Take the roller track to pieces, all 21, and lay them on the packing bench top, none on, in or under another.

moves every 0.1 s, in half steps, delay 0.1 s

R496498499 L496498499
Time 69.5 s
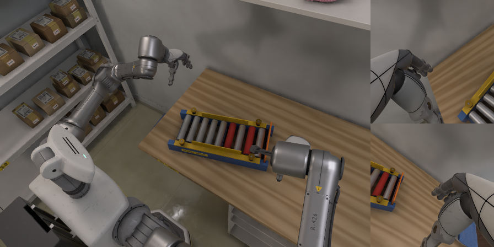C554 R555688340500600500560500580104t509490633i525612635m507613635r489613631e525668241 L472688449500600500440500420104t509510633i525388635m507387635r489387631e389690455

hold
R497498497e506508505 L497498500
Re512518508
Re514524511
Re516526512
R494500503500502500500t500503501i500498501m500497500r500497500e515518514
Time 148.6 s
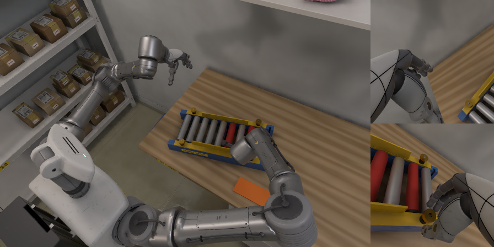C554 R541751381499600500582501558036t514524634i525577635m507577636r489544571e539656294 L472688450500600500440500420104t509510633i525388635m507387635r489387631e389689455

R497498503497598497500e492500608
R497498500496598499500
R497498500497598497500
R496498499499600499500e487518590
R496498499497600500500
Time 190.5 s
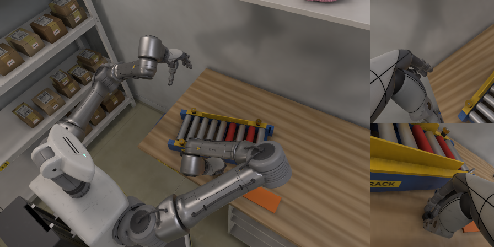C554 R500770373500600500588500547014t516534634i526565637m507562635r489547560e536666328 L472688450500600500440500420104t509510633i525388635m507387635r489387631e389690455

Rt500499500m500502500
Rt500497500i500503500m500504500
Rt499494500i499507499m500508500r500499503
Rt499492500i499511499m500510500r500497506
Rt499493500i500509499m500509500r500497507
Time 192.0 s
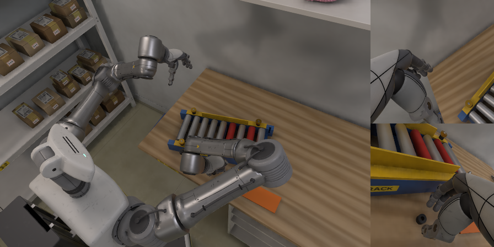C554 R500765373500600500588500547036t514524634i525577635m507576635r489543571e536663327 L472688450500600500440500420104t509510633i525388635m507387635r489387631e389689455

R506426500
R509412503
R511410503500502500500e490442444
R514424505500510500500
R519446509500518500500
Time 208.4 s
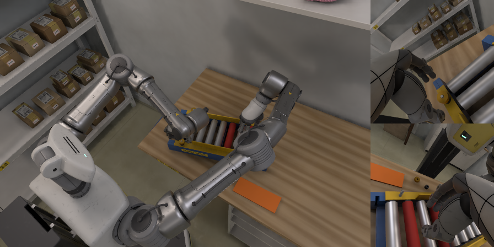C554 R542736404500600500417499445036t514524634i525577635m507576635r489543571e530676345 L465743406500600500589500455064t512489634i526409636m506408635r489456571e418661433

L494510500t501492500m500506500
L496510502500504500500t501487498i499508499m500507498r500500499
L497510500500508500500t500502500i500502500m500501500r500500501
L497514500501514499500t500502501i500503500m500502501r500500501
L496516499501520499500t500492499i500505499m500504500r500500499
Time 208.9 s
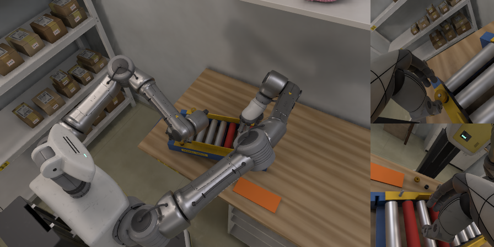C554 R542736404500600500417499445036t514524634i525577635m507576635r489543571e530676345 L464746406500600500588500452037t515474633i525421635m506421634r489457571e419663433

L499516499500524500500t503467490i499516496m500515495r500500497
L499516499500524500500t500497500i500501500m500502500r500500499
L497514500500520500500t498514503i501494502m500495502r500500501e503506500
L493516502500514500500t496519504i501490502
L494518500500510500500t496522504i500496501r500500501
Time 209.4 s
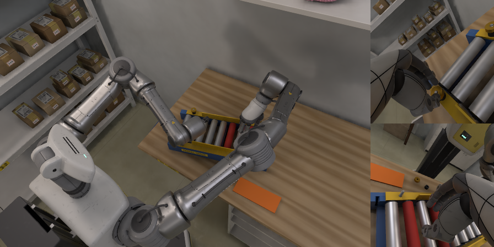C554 R542736404500600500416500445036t514524634i525577635m507576635r489543571e530676345 L465749406500600500577500436021t517462631i525425635m506425635r489457570e419665434

Lt496523504i500499500
Lt496525504
Lt495527504
Lt495529504
Lt497515503i500504500m500504500
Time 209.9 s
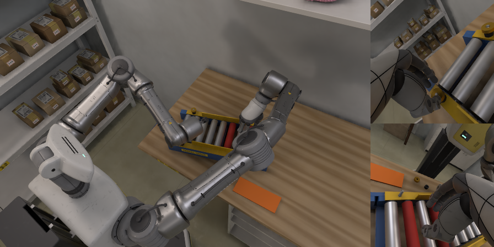C554 R542736404500600500417500445036t514524634i525577635m507576635r489543571e530676346 L464749407501600500574499433027t516466632i526422636m506422635r489457571e418664434

Lt498511503i500506500m500505500
Lt498510502i500506500m500505500
Lt498511503i500506500m500505500
Lt498512503i500506500m500505500
Li500506500m500505500
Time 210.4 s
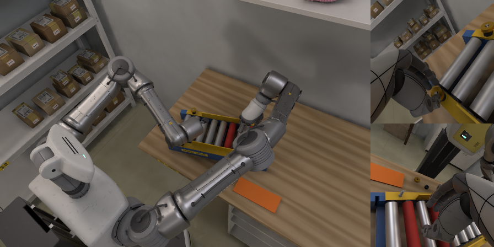C554 R542736404500600500417500445036t514524634i525577635m507576635r489543571e530676345 L464749406501600500574499433018t517463631i526429636m506428635r489457571e419665434

Li500506500m500505500
Li500501500m500505500
L499518499500490503500m500506500
L499518499500476503500t499500501i498508497m500505497r500500499
L499518499500456503500t500489497i498514495m500510494r500500497
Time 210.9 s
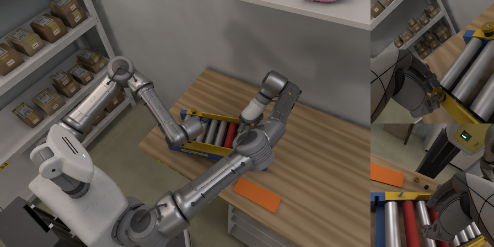C554 R542736404500600500417500445036t514524634i525577635m507576635r489543571e530676346 L464749407501600500577499436014t516464631i526433636m506435636r489457571e419665434

L499518499500436503500t501480493i497518493m499514492
L497518500499422501500t501480494i497517494r500500497e504518501
L497518500500418500500t501480494r500500497
L497518500500420500500t501479493r500500497
L499520501499420501500t501479492r500500497e491522516
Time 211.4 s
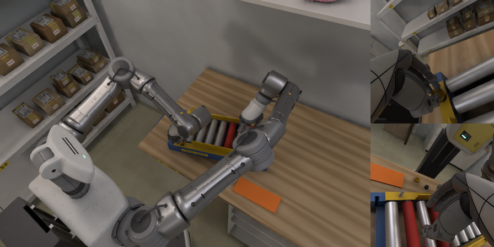C554 R542736404500600500417500445036t514524634i525577635m507576635r489543571e530676346 L464749406501600500599499485009t517463632i526439634m505437634r489456567e419666435

L499520501499418501500t501479492r500499497
L499520501499418501500t501479492r500499497e477516522
L497518503497418500500t501479492r500499497
L497518503497418500500t501479492r500499498e464510529
L497518503499418501500t501479492r500499499
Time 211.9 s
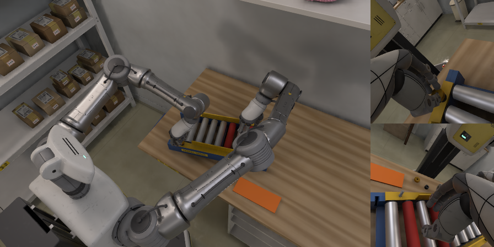C554 R542736404500600500417500445036t514524634i525577635m507576635r489543571e530677346 L464749406501600501584499554009t516463632i526439634m505437634r489455562e412667440

L496518504499418501500t501479492r500498499e454500531
L496518504497418500500t501479492
L496518504497420500500t501479492e439510536
L496518504497420500500t501479492
L494518503499418501500t501479492
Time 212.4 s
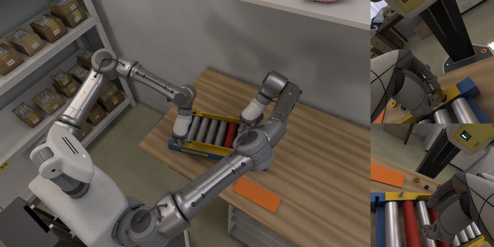C554 R542736404500600500417500445036t514524634i525577635m507576635r489543571e530676346 L465749406500600501526499596009t516463632i526440634m505438634r489453560e399664448

L493520504499418501500t501479492
L492520503499418499500t501479492e456456500
L490520502499420499500t501479492
L490520502499420501500t501479492
L492522500497418503500t501479492
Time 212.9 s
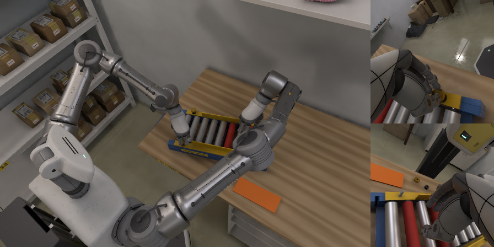C554 R542736404500600500416499445036t514524634i525577635m507576635r489543571e530676346 L465749406501600501449500586009t516463632i526440634m505438634r489453560e386647446

L489522497499418501500t501479492
L489522497499420501500t501479492
L489522497499420501500t501479492
R499498499501500499500 L489520497500428503500t501479492e611452357
L489520497500442503500t501479492e596478376
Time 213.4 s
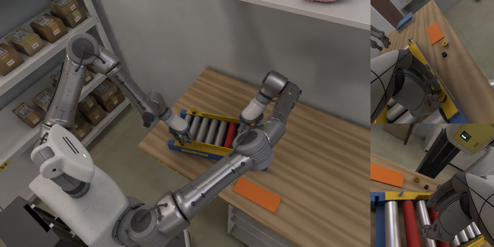C554 R542736404500600499417499445036t514524634i525577635m507576635r489543571e530676346 L465749407501600499407501537008t516463632i526440634m505438634r489453560e400623420

L489520497500462503500t501479492
Lt501479492
Lt501479492
Lt501479492
Lt501479492
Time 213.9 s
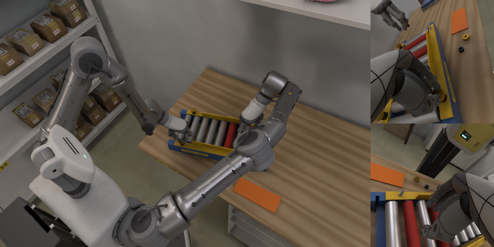C554 R542736404500600500417500445036t514524634i525577635m507576635r489543571e530676345 L465749407501600500400501509008t517463632i526440634m505438634r489453560e411618402

R497500497 L490516496t501482493i498510496m501509495r500501501
L490510496t499495498i499499499m501499498r500502505
L490502496t498509502i500486501m501488501r500501506e511502488
R496496499 L491496495t497515502i500482501m501485501r500503508
L494492497t497519503i500482502m501486502r500502507
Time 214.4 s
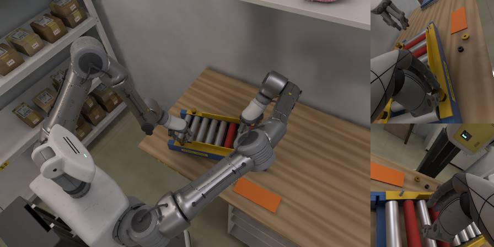C554 R543737404500600500417500445036t514524634i525577635m507576635r489543571e530676345 L464749407500600499400500509011t517462631i525436634m506433634r489455565e411618401

Lt498509501i500492500m501494500
L497496500t500502500i500499500m500499500
Lt500499500
hold
hold
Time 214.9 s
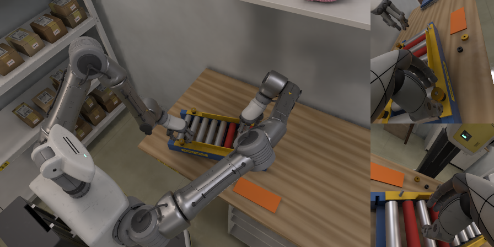C554 R542736404500600500417500445036t514524634i525577635m507576635r489543571e530676345 L464748406499600500400500509041t514478634i526420635m507421635r489457572e411617399

L499504499t500501500i500499500m500498500
L499508499
L497512500
L497514500
L497512500
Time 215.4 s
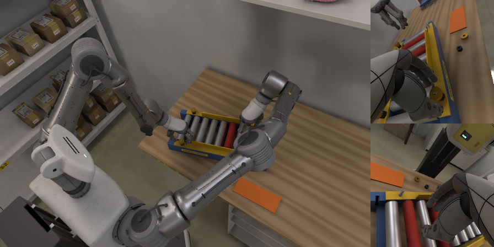C554 R542736404500600500417500445036t514524634i525577635m507576635r489543571e530676345 L464750406499600500400499509044t514479634i526420635m507419635r489457572e412618399

L499508499501502499500
L499504499501518499500
L499502499500540500500
L497500497497566500500
L498502493497584500500
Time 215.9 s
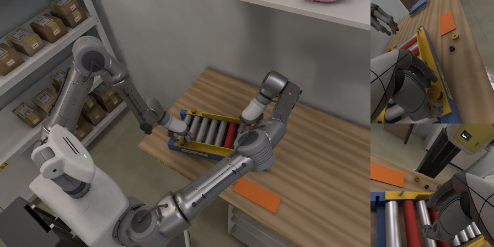C554 R542736404500600500417500445036t514524634i525577635m507576635r489543571e530676345 L464752406499600500404499529041t514479634i526420635m506423634r489457572e410620406

L500500500500584500500m501495501e351656725
L499498513501578499500m500499500e368694692
L495494514500578497500e417690628
L494496503496586499500
L497496497497592500500e522622532
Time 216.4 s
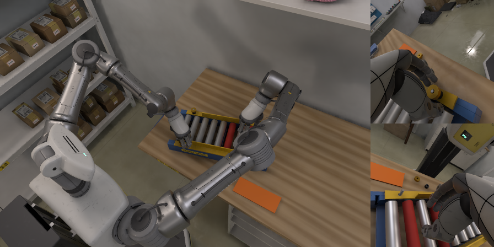C554 R542736405500600500416500445036t514524634i525577635m507576635r489543571e530676345 L464752407500600502450498586044t514479634i526419635m507419635r489457572e383654450

L498498496497594500500
L498498496499594501500e572558488
L498498496497596503500
L498498496500596503500e585530468
L498498496500594503500
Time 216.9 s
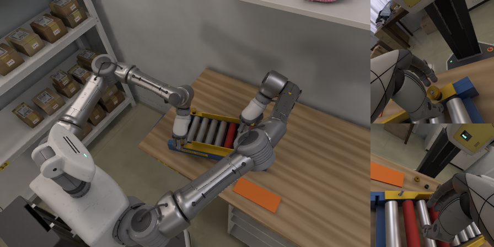C554 R542736405500600500417500445036t514524634i525577635m507576635r489543571e530676345 L464752407501600500541500591044t514479634i526419635m507419635r489457572e398676451

L498498496501594501500e575514461
L498498496501596501500e572496456
L497498497501596501500
L497498497501594501500e556494462
L497498497501594501500e548472458
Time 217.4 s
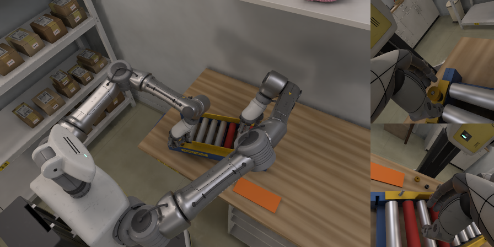C554 R543736404500600500417500445036t514524634i525577635m507576635r489543571e530676345 L464752407501600499596500529044t514479634i526419635m507419635r489457572e413676441

L498498496503594500500e539468462
L498498496503596500500e530464465
L497496497503596500500e520460473
L494498497501584501500
L496498499501566501500
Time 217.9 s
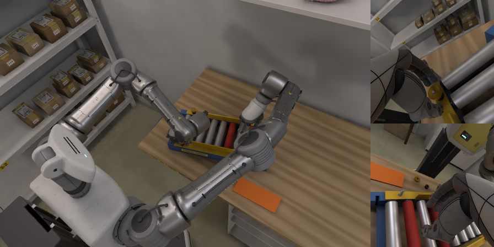C554 R543736404500600500417500445036t514524634i525577635m507576635r489543571e530676345 L464752406500600500589500454044t514479634i526419635m507419635r489457572e419668434

L496498499500542500500e499494499
L497498500501518499500
L499498499501504499500
L497498497
hold
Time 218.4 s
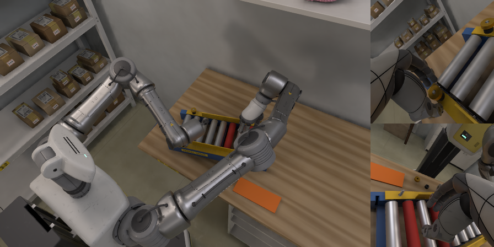C554 R543736404500600500417500445036t514524634i525577635m507576635r489543571e530676345 L464752406500600500574500433044t514479634i526419635m507419635r489457572e419666434

L497498500t500497500i500503500m500503500
L500496500t501495500i500505500m500504500
L501496499i500505500m500504500
Lt501496500i500505500m500504500
Li500505500m500504500
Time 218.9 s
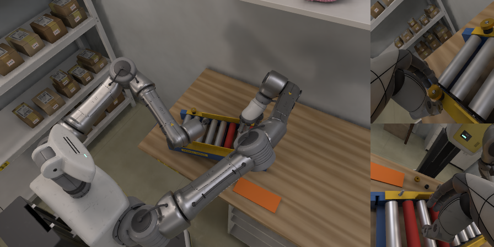C554 R542736404500600500417500445036t514524634i525577635m507576635r489543571e530676345 L465751406500600500574500433035t514475634i526425635m507423635r489457572e419666434

Lt500497500i500505500m500504500
Lt500497500i500505500m500504500
Lt501497500i500505500m500504500
L497498500500492500500t501496500i500501500m500504500
L500498500500476500500m500504500
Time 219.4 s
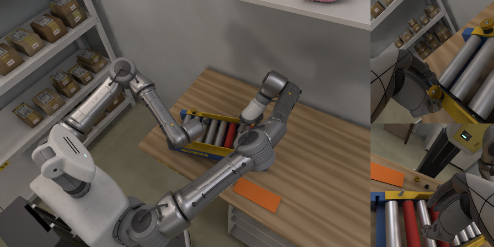C554 R542736404500600500417500445036t514524634i525577635m507576635r489543571e530676345 L465751406500600500575500434024t515471634i526431636m507430635r489457572e419666434

L500498500500456500500t500501500m500504500
L497498500500436500500t500496499i499504499m500502499
L497500500500426500500t501484496i498510498m500507497r500499497e500510503
L499498499500422500500t503473490i498515495m500512494r500500497
L499498499500420500500t503470489i498516495m499514494r500500497
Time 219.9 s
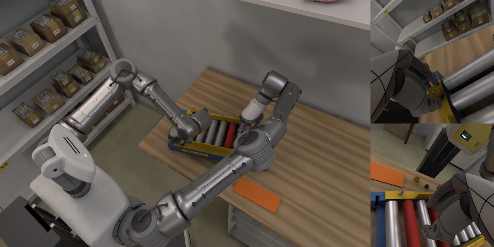C554 R542737404500600500417500445036t514524634i525577635m507576635r489543571e530676345 L465751406500600500598500478020t515468634i526432636m507432635r489456570e420667434

L497498500499420499500t503470489i497517494m499514494r500500497e482508519
L496498502499422499500t503471489r500500497
L496498499499422499500t503471489r500500497e472502523
L496498499499422499500t503471488r500499497
L497498500500420500500t503470488r500499497e461498527
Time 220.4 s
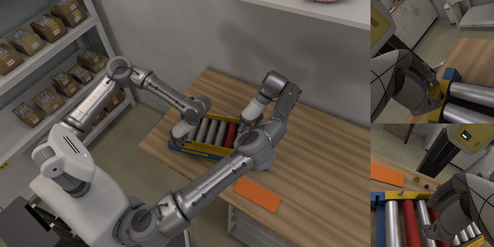C554 R542736404500600500417500445036t514524634i525577635m507576635r489543571e530676345 L465751406500600501587500549019t516468634i526432636m506433635r489456565e415668438

L497498500500420500500t503470488r500499497
L497498500499422499500t503471488e451492528
L497500500499422499500t502471488r500499498
L497500500499422499500t502471489e437502534
L497498500499422499500t502471489r500499499
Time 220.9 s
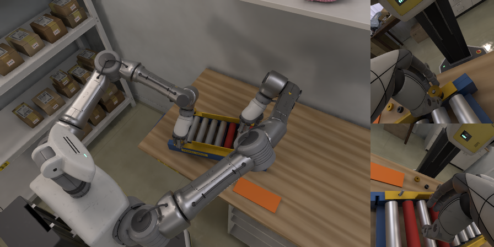C554 R542736404500600500417500445036t514524634i525577635m507576635r489543571e530676345 L465751407499600501532500595018t516468634i526433635m506433635r489455561e402665446

L497498500500422497500t502470489
L496500499500422497500t502470489e447464510
L496500499500422497500t502471489
L497500497500420500500t502470489m500512495e473430482
L499500499500420500500t502470488
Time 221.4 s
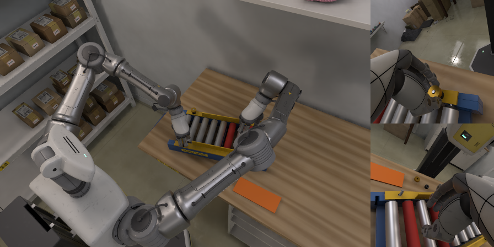C554 R542736404500600500416500445036t514524634i525577635m507576635r489543571e530676345 L465751407499600500461500592019t516468634i526433635m506433634r489454560e387657450

L498500496501422499500t502470488
L498500493501424499500t502470488
L497500494501422499500t502470488
L498500496503422500500t502469489i498514495
L497498497504430501500t502469488e603438347
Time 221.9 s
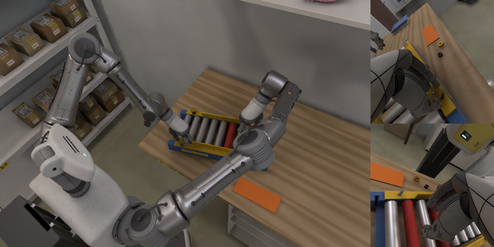C554 R542736405500600500417500445036t514524634i525577635m507576635r489543571e530676345 L465751407500600498410501543018t515469634i525434635m507434634r489454560e396629429

L499498499504444501500t502469488e586466372
L499500499503464500500t502469488
Lt502468488
Lt502468488
Lt502469488m499511496
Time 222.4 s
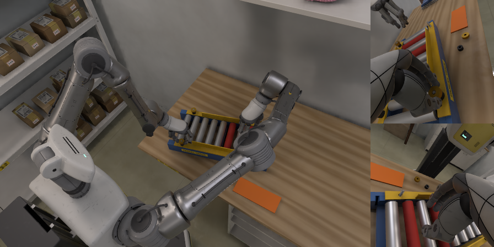C554 R542736404500600500417500445036t514524634i525577635m507576635r489543571e530676345 L465751407501600499400501508018t515468634i526434635m507434634r489454560e412620403

Lt502469488
Lt501484495i498507498m500505498
Lt500499500i500499500m501500500
Lt500501500m501499500
hold
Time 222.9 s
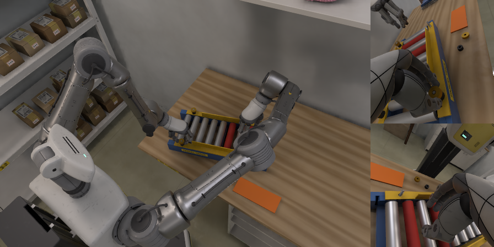C554 R542736404500600500417500445036t514524634i525577635m507576635r489543571e530676345 L465751407500600499400500509022t515471634i526433635m507433635r489454560e413619402

Li500499500m500499500
Lt500500499m500499500
Lt500503500i500495500m500495500r500500501
Lt499507500i500491500m500491500r500502505
Li500491500m500492500r500501506
Lt500503500m500495500r500501506
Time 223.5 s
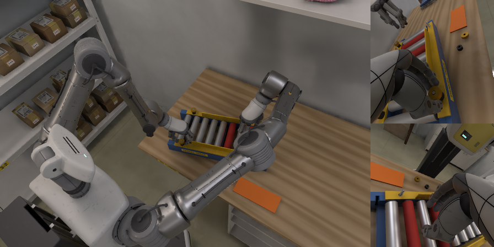C554 R543736404500600500417500445036t514524634i525577635m507576635r489543571e530676345 L465751406500600500400500509035t514476634i526425635m507425635r489455564e413619402

Lr500501506
Lt500499500i499500500
L496498499500510500500
L496498499500528500500r500500501
L497498497500552500500
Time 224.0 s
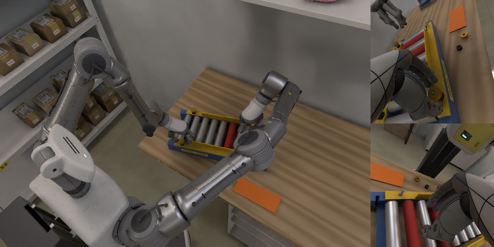C554 R543736404500600500417500445036t514524634i525577635m507576635r489543571e530676345 L465751406500600500401500512039t514477634i525422635m507422635r489456571e412620403

L497498494497576500500
L498500496497588500500m500496501
L499500507501588499500e367680702
L498496514501586496500e404700651
L496494507497588497500
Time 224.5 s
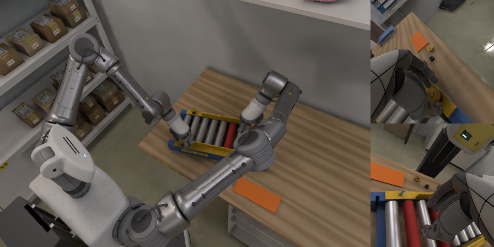C554 R542737405500600500416500445036t514524634i525577635m507576635r489543571e530676345 L465752406499600502434498575039t514477634i525422635m507422635r489456571e384651448

L497496503497592500500e511640546
L500498497497594500500
L501498493497594503500e572566491
L500500494499594501500
L498498496499596501500e584534469
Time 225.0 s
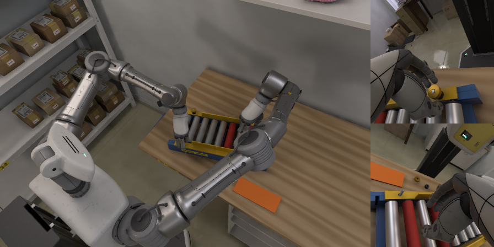C554 R542736404500600500417500445036t514524634i525577635m507576635r489543571e530675345 L465751407501600501504499600039t514477634i525422635m506421635r489456571e390672453

L498498496500596503500
L500496494501594501500e580516460
L498498496501594501500e572498456
L497498497501596501500e567492456
L498498496501596501500
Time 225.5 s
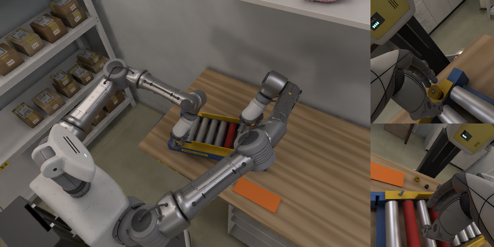C554 R542737404500600500417500445036t514524634i525577635m507576635r489543571e530676345 L465751407501600499583500555039t514477634i525422635m506421635r489456571e411676443

L498498496501594501500e550478459
L496500496503594500500e540468461
L497498494503594500500e530462465
L496498496501596501500e523462470
L497496497501588501500
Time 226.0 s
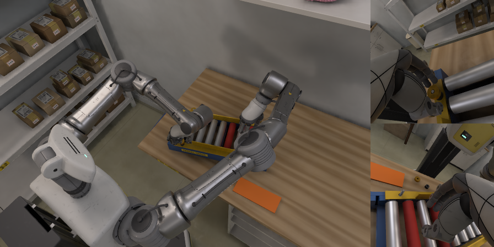C554 R543737404500600500417500445036t514524634i525577635m507576635r489543571e530676345 L465752407501600499598499482039t514477634i525422635m506421635r489456571e419671436

L497498497501570501500
L497498497501548499500e499494499
L496500499501524499500
hold
hold
